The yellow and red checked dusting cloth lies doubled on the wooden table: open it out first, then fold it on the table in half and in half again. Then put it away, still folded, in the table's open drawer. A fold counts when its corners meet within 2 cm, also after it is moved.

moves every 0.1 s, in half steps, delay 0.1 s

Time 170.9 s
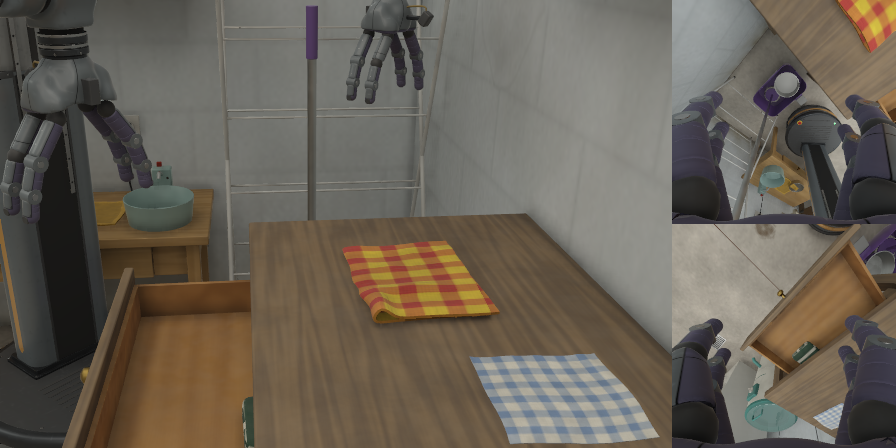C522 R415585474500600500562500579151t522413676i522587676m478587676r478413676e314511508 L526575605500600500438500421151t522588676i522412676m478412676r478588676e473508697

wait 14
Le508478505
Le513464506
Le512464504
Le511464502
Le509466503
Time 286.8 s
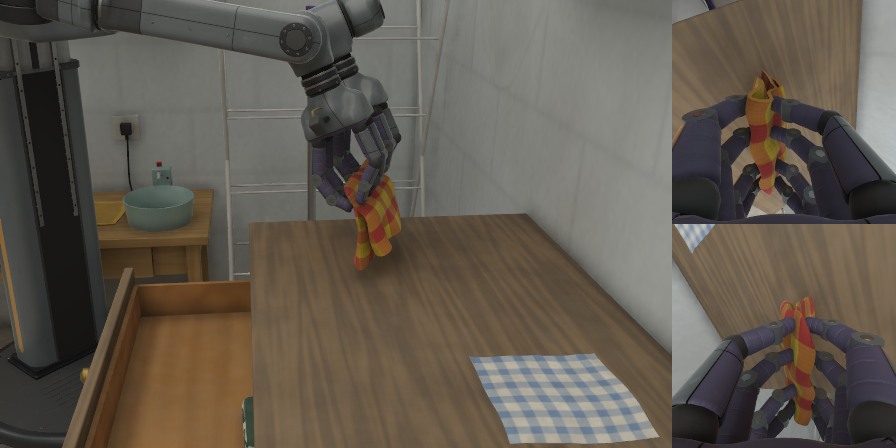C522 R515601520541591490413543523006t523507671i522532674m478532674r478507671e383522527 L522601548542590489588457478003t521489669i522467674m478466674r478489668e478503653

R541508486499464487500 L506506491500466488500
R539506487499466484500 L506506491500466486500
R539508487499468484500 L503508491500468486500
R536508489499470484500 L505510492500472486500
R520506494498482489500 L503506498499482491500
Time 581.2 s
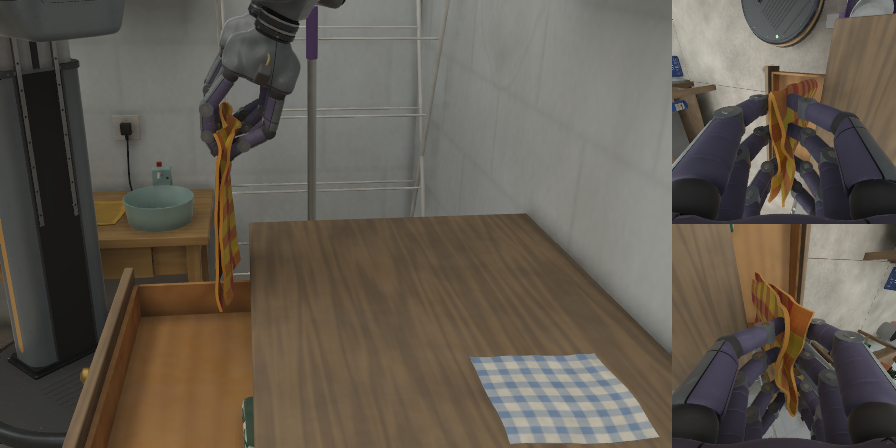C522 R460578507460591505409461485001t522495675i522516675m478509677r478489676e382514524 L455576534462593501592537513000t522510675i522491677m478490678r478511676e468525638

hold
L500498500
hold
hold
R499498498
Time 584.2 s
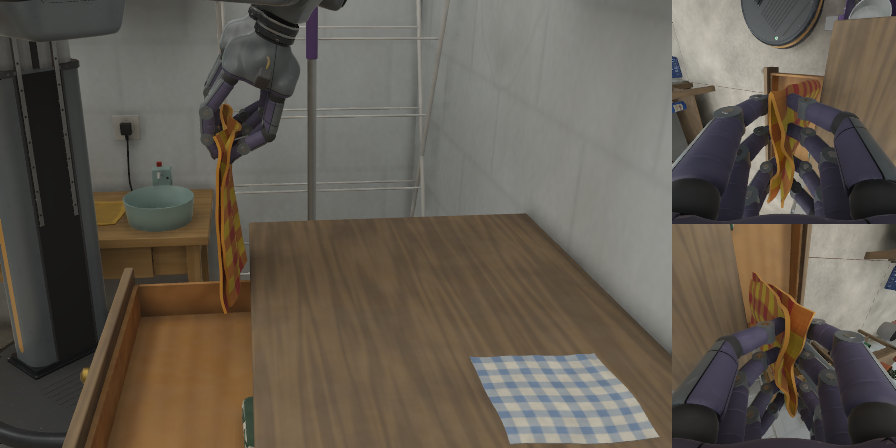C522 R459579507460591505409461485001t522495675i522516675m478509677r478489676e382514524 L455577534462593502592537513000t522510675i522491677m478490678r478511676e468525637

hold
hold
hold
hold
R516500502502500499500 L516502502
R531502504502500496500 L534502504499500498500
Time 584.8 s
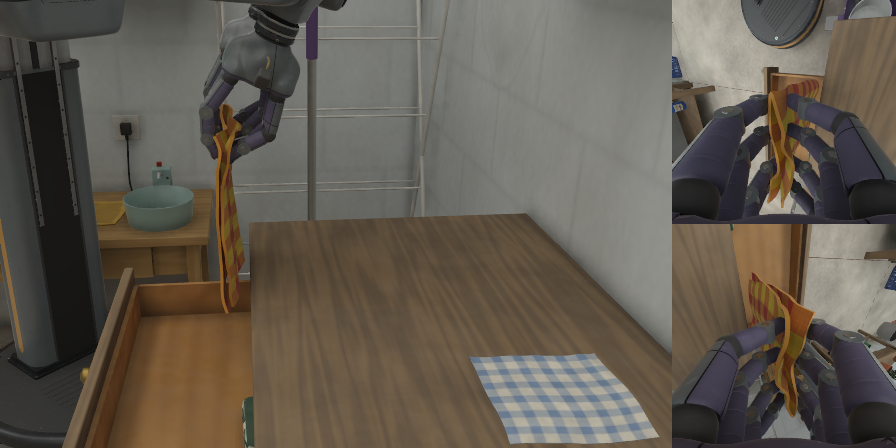C522 R460579507460591506409461485001t522495675i522516675m478509677r478489676e382514524 L456577534462593502592537513000t522510675i522491677m478490678r478511676e468525637

R545502507500502493500 L545502507500500496500
R550504508499502491500 L550504508500502493500
R552502507499502487500 L552504507502502489500
R548502505501502483500 L549502506502502484500
R547502503502504477500 L547504503503502479500
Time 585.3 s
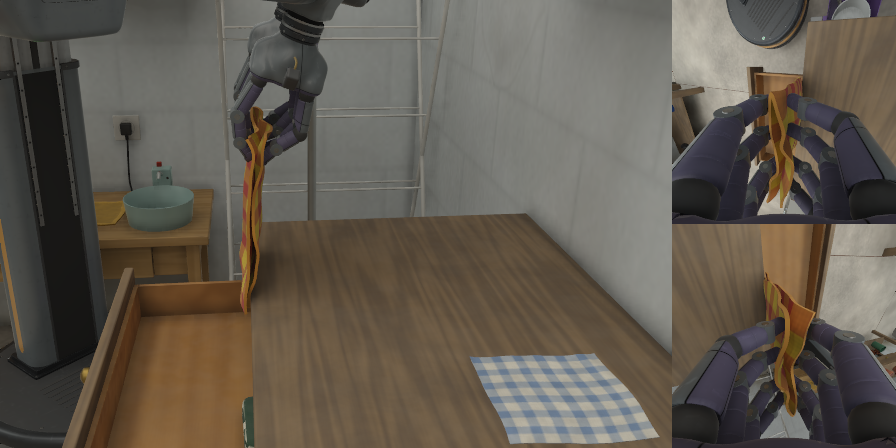C522 R473580509468595507406470486001t522495675i522515675m478509677r478489676e392512535 L469578536469595503594531513000t522510675i522491677m478490678r478511676e469522637

R547506503501506476500 L547506503503502475500
R545514500501506476500 L544514502503504475500
R543520501501506476500 L544520502501504476500
R543524501501504476500 L543526501501504476500
R542528502501504476500 L540530503503502475500
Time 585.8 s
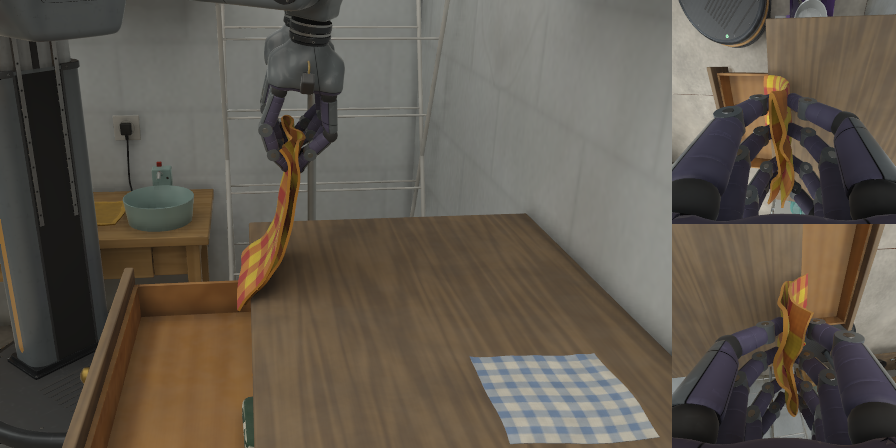C522 R486584509490599510401491491001t522495675i522515675m478509677r478489676e392513536 L483582536491599505599509510000t522511676i522491677m478490678r478511676e469518637

R537532502501504476500 L537532502502502477500
R535534499501504476500 L536534501500502478500
R536536501500504478500 L536536501501502480500
R536536501501504480500 L534536502502502482500
R534536502501504480500 L535536503501502480500
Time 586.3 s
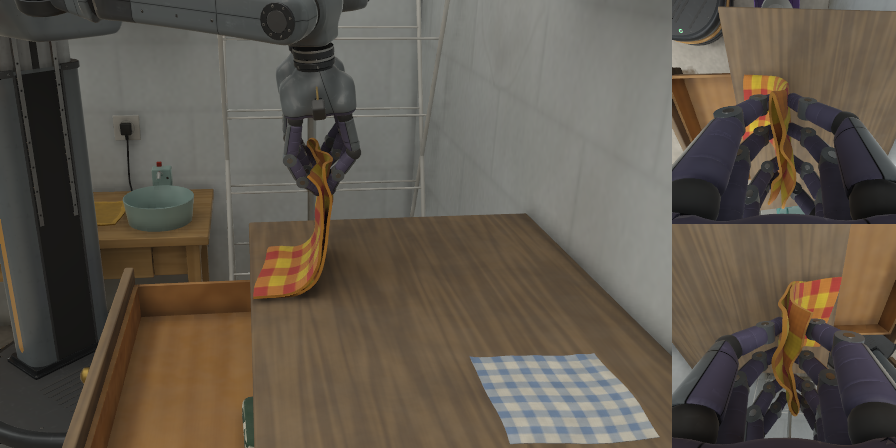C522 R497593510511599511401512494001t522495675i522515675m478508677r478489676e389519533 L494592537511599507599489508000t522511676i522491677m478491678r478511676e469518636

R534536502500502481500 L534536502500502481500
R533536500500502481500i500455471 L534536502501502480500
R533534500500504478500 L532536501501502480500
R529530500500504481500 L527532502500502481500
R523524499500502486500 L522524500500502486500
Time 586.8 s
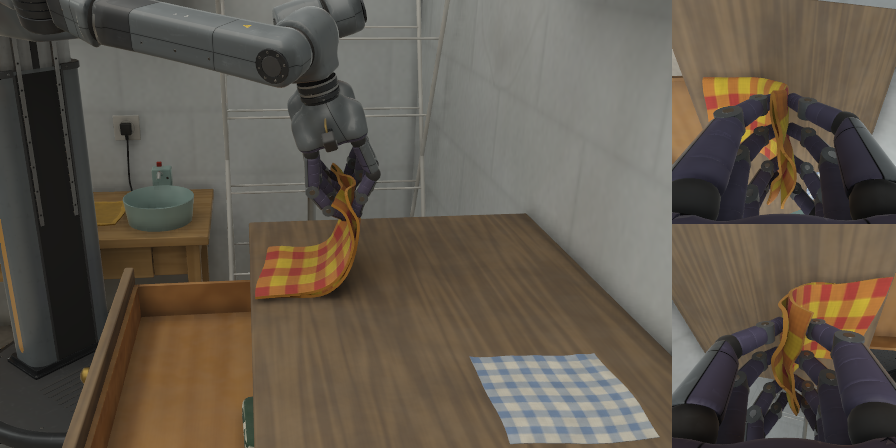C522 R507603510528595511404529497001t522495675i522515675m478508677r478489676e388525534 L504602537528596508596471506000t522511676i522491677m478491677r478511676e468519634

R514512500501502490500 L513512501
L504502502500500496500
R500498500499500498500
hold
hold
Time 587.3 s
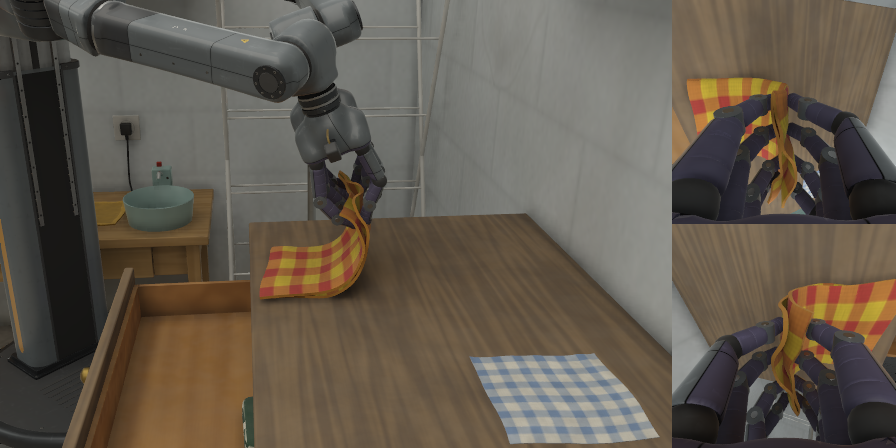C522 R510605510533594511406534498001t522495675i522515675m478508677r478489676e388528534 L507604537534594508594466505000t522511676i522491677m478491677r478511676e467520634

hold
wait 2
R486506497502502496500 L490506499502504496500
R472512494503504491500 L479512497503506491500
R462518489503502486500 L467516493501506487500
R457520489502500484500 L461518492500504486500
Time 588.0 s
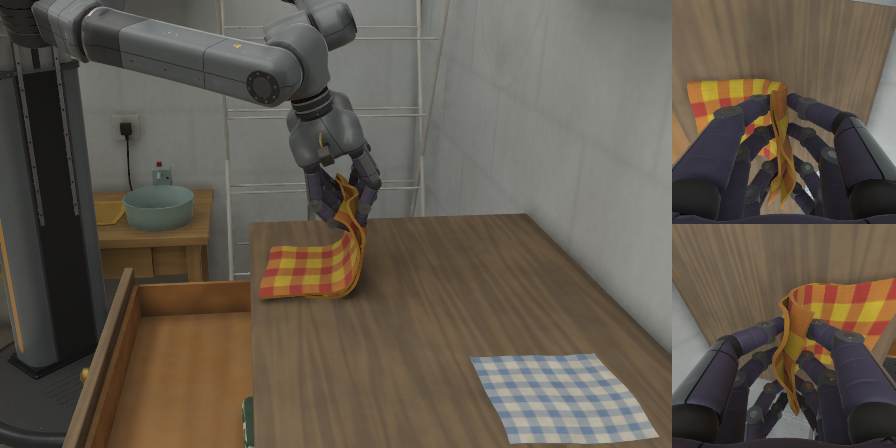C522 R507607510536593511407536500001t522495675i522515675m478508677r478489676e381531529 L505606537537593508593463503000t522511676i522491677m478491677r478511676e467520634

R460522493502500484500 L463522495502502484500
R461522494502498484500 L463524495502500484500
R463524495499498484500 L463526495500500486500
R462526493497498485500 L463528495499500487500
R462526493499496487500 L463528495497498485500
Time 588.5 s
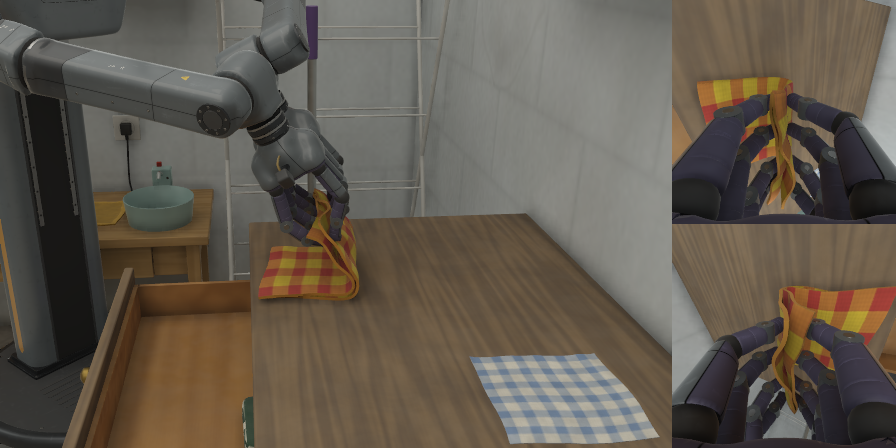C522 R497613508549586512413549499001t522495676i522515675m478508677r478489676e361541518 L495612535549587508587451501000t522511676i522491677m478491677r478512676e465522631

R465526494499496487500 L463526495499498484500
R468526495497498485500 L466528496500498486500
R468526495497498485500 L466528496499498487500
R471526495499498487500 L469526496500500488500
R476520496500498488500 L476522496499500491500
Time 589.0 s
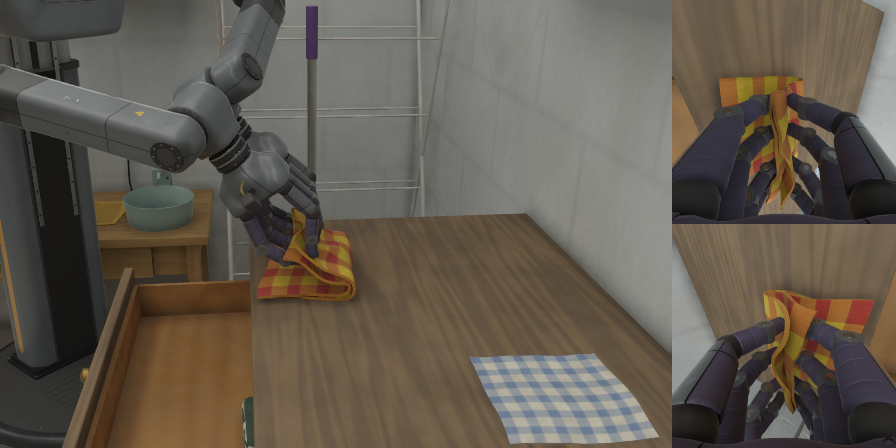C522 R488620506559580511420560495001t522495676i522515675m478508677r478489676e346547515 L486619533560579507579439503000t522511676i522491677m478491677r478512676e460526626

R487512499 L487512499498500494500
R496504500 L497504502
hold
hold
hold
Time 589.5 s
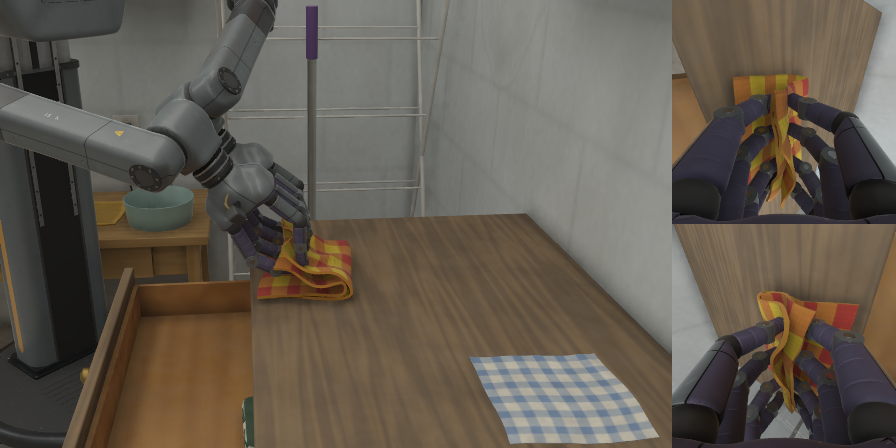C522 R485622506563577511423564494001t522495676i522515675m478508677r478489676e341550515 L483622533564576506576436504000t522511676i522491677m478491677r478512676e458528624

hold
hold
hold
R496506500499500498500 L494506502
R488512500497500499500 L488512500
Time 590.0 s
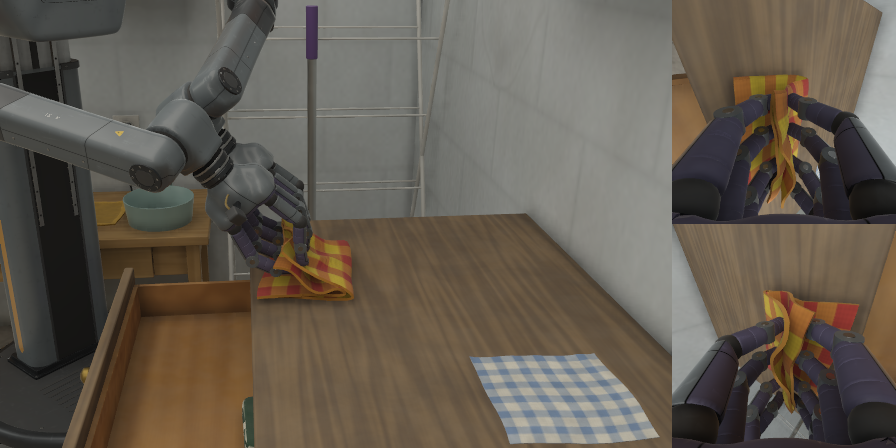C522 R485622506563577511423564494001t522495676i522515675m478508677r478489676e341550515 L483622533564577506577436504000t522511676i522491677m478491677r478512676e458528624

R483516499 L486516500500498500500
R486514500497498499500 L486516500498498501500
R490516499495498503500 L488518500498500504500
R493514500496500505500 L491518501498500504500
R496508500498500504500
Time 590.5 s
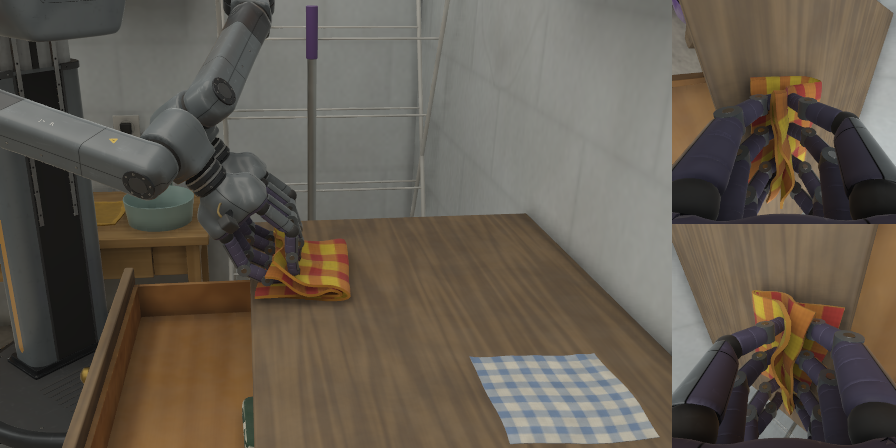C522 R481627506562578510422563492001t522495676i522515675m478508677r478489676e338550514 L479627533562578506578437505000t522511676i522491677m478491677r478512676e456530623

hold
L498498501500500500500
R500500500 L498500501
hold
hold
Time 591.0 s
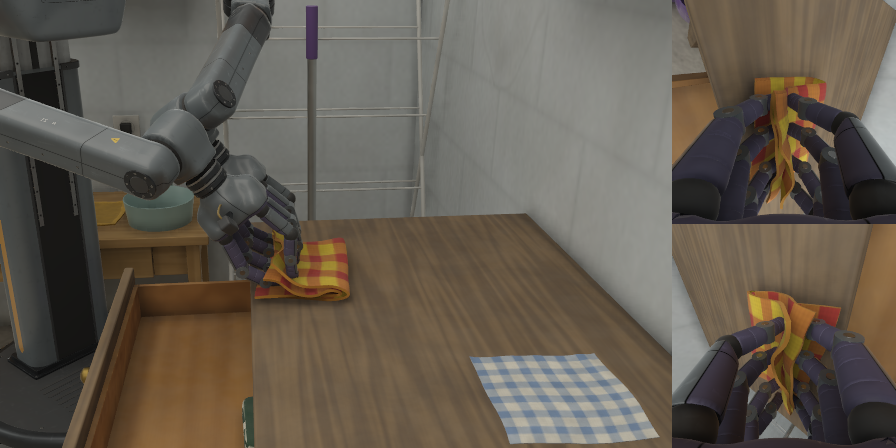C522 R481628506561579509422561492001t522495676i522515675m478508677r478489676e339550514 L479628533562578506578438505000t522511676i522491677m478491677r478512676e456531623

R497502499499500510500 L501500502499500510500
R496502498499498520500 L503500501499500520500
R500502500499498524500 L506500501497500525500
R501504502497500525500 L504502502498498527500
R502502499496500527500 L503500501498498527500
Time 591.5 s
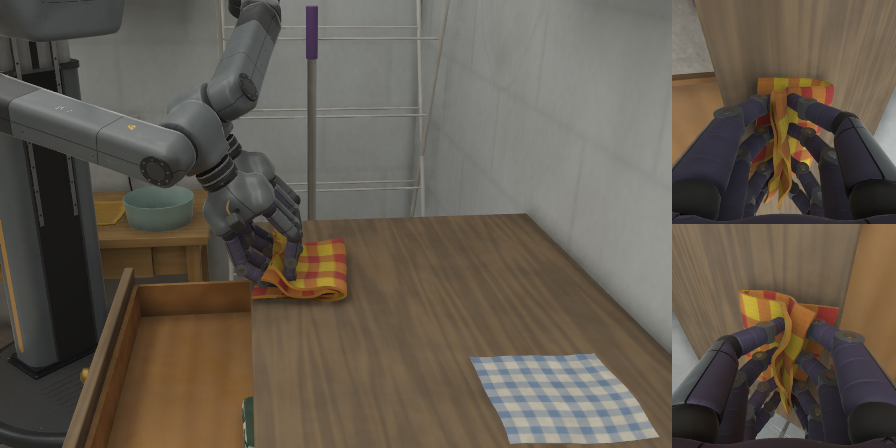C522 R480629506549587509414550491001t522495675i522515675m478508677r478489676e344547514 L479629533549587505587451506000t522511676i522491677m478491677r478512676e459531627

R499500498496498527500 L500500500497500525500
R500498500496498517500 L500500500498500516500
R500500500
hold
hold
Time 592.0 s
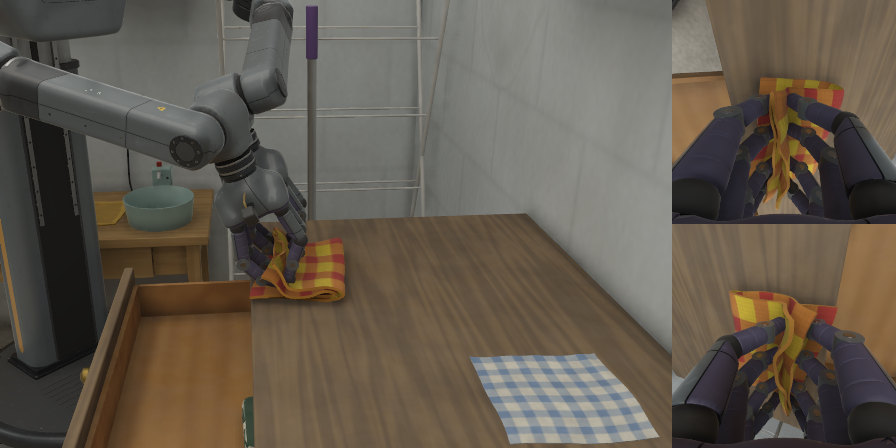C522 R480629506536593507407536489001t522495675i522515675m478508677r478489676e354543516 L478629533536593504593464507000t522511676i522491677m478491677r478511676e461532630

hold
R498500501499500510500t500529481i500457474m500453467r500545470 L499500503498500508500t500469481i500547467m500547466r500454469
R497500499499500517500t500510492i500477488m500476484r500524486 L497500502498500516500t500487491i500525484m500525483r500475485
R497500499496500517500t500481499i500507499m500511497r500490498 L497500502499500517500t500514499i500489497m500489497r500509498
R494500499495500515500t500470501i500524501m500530499r500473500 L498500501498500516500t500527501i500470499m500471499r500527500
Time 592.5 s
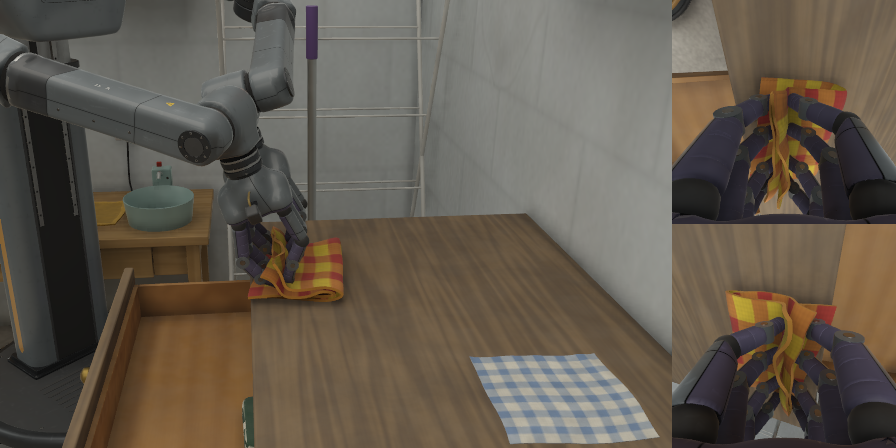C522 R479629506528596507405529489002t522493675i522514674m478509676r478489675e357542517 L477629533529596503595471507002t522512675i522492676m478490677r478511675e461533631

R494498499499500513500t500467501i500529502m500533500r500469501 L496500500499500513500t500529502i500466500m500468500r500531501
R496498500499500510500t500479501i500521502 L493500500499500510500t500518501i500476501m500476500
R497498502498500508500t500493500i500508500m500509500r500491500 L494498499500500507500t500505500i500491500m500491500r500509500
R496500500498500508500t500501500m500501500r500499500 L496500500500500507500t500499500i500499500m500499500r500501500
R494500499500500507500i500501500m500498500r500502500 L494500499500500507500i500501500m500502500r500498500
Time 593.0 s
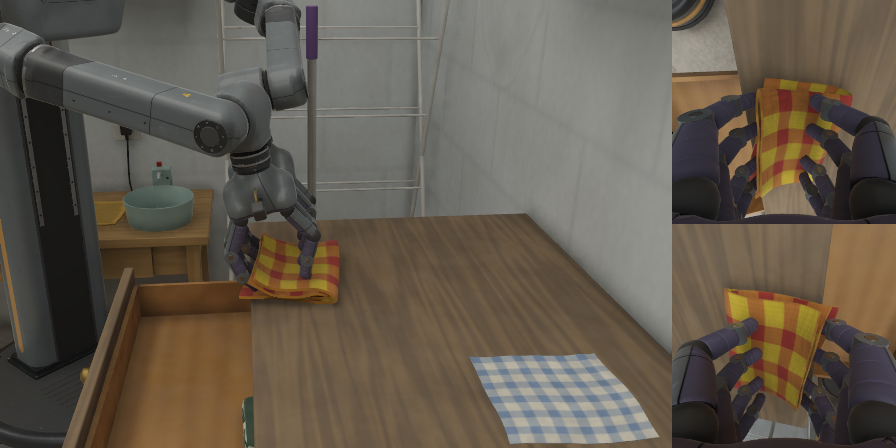C522 R477629505519598505403519488061t522459676i522539676m478541676r478459675e363540518 L476629533519598503598481508061t522540676i522460676m478459676r478541676e462534633

R494498499499500506500 L494500499499500506500
R496498500499500506500i500500501 L494498499499500506500m500501500
R496498500 L494498502
R494500502499498503500i500499500 L494498502499500503500
R493500500499498503500 L493500500500500504500
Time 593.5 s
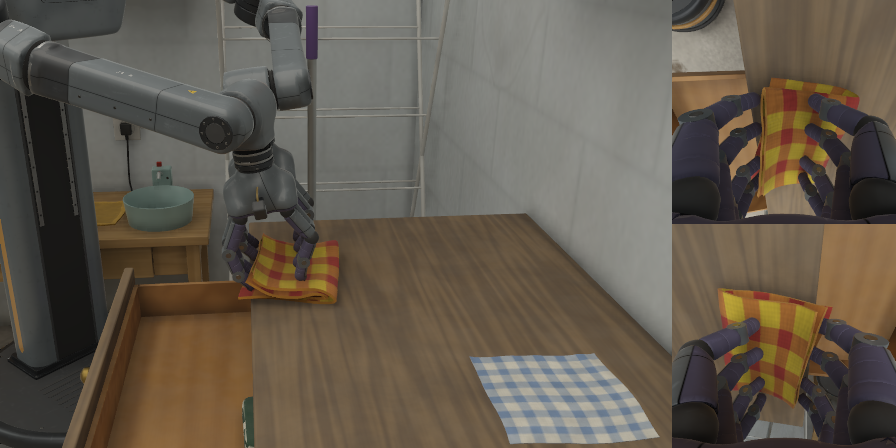C522 R476629505514599505402515488060t522461676i522540676m478540676r478461676e365539519 L474629533515599502599485508060t522539676i522461676m478461676r478539676e462535633

R494500499499500503500 L494500499
R494500499500500504500 L494500499499500503500
R493500500 L493500500499500503500
R493500500499500503500 L493500500499500503500
R493500500 L493498500499500503500
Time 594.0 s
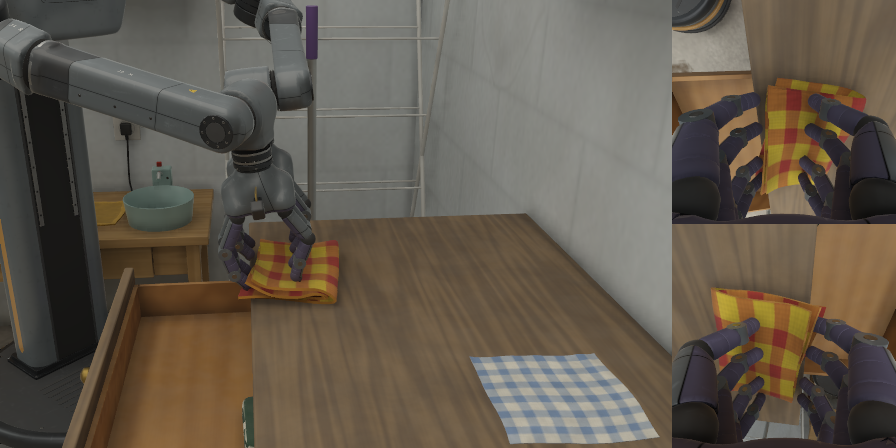C522 R474629505511599505401512488059t522461676i522539676m478540676r478461676e365538519 L473629533511599502599488508060t522539676i522461676m478461676r478539676e462535633

R496498500499500503500 L494498499
L497500499
hold
hold
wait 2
R490496499 L490496499
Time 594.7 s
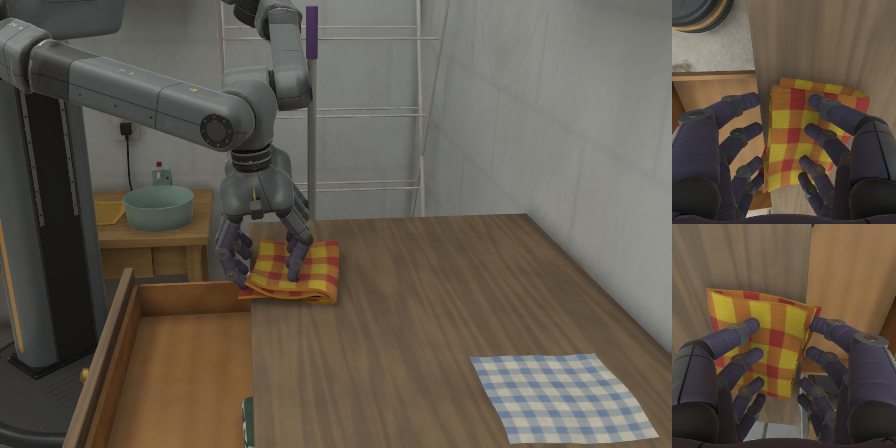C522 R473629505509599504401510488059t522461676i522539676m478540676r478461676e365538519 L472629532510599502599489508060t522539676i522461676m478461676r478539676e462535633

R480490499501500497500 L480490499
R473484496500500493500 L475482497501500494500
R471476495501500490500 L472476497501500490500
R472470497502500489500 L473470496501500487500
R480466499504502488500 L480468499501500487500
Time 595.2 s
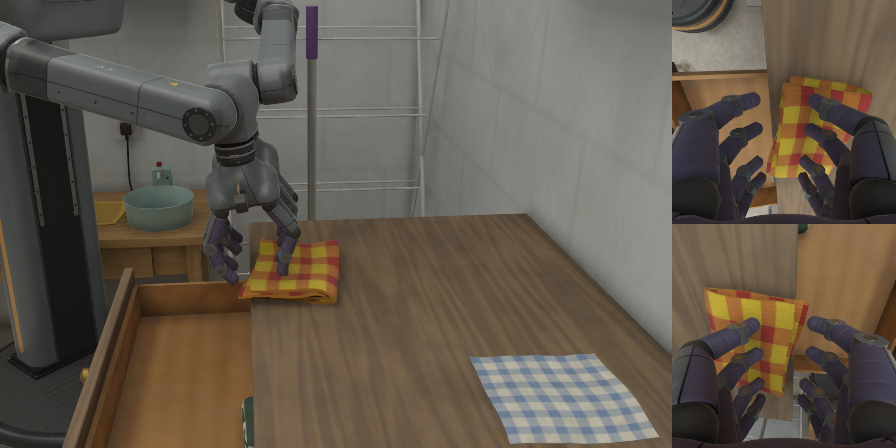C522 R468626504514599504402515487059t522461676i522539676m478540676r478461676e356538514 L466626532514599502599486508060t522539676i522461676m478461676r478539676e462534633

R487466499502500489500 L486466500501500487500
R491470501501500490500 L493468500501500490500
R496482500501500494500 L496482500501500494500
hold
L500500500
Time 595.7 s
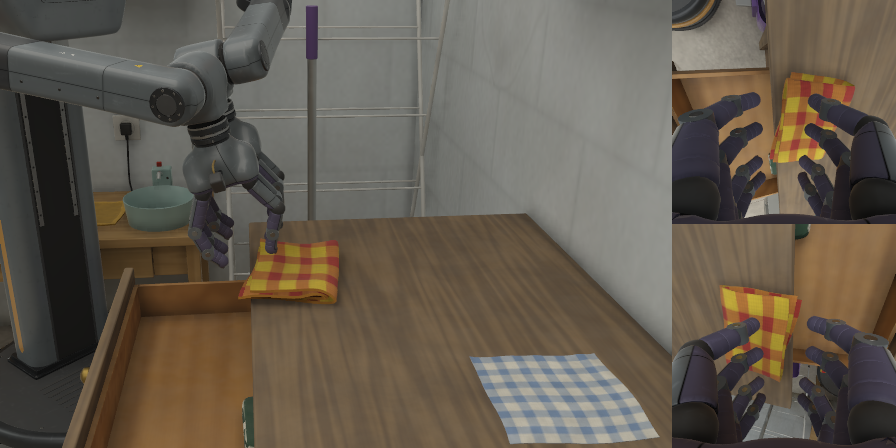C522 R465618504524597505404524488059t522461676i522539676m478540676r478461676e345536509 L463618532524597503597476508059t522539676i522461676m478461676r478539676e463529632

hold
hold
hold
L497498499
hold
